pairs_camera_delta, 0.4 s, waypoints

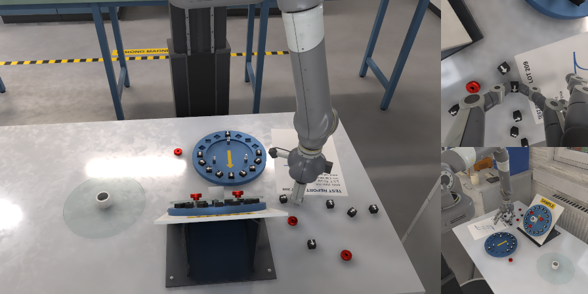R 227 134 1072, 1 71 71, 39 -65 65, 13, tips 0 -19 176, 30 107 170, 0 17 178, -30 107 170. Base. Camera 1600, 1 -73 -69

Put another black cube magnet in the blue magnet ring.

position x=-6 y=-39 z=-28 rotation rx=-0.1 ry=+0.8 rz=+0.6 grip=-12 thumb thumb_x=+0 thumb_y=+9 thumb_z=-3 index index_x=+0 index_y=-9 index_z=+5 middle middle_x=+0 middle_y=-15 middle_z=-6 ring ring_x=+0 ring_y=-11 ring_z=+5 | base forward=+0 left=+0 turn_left=+0.0
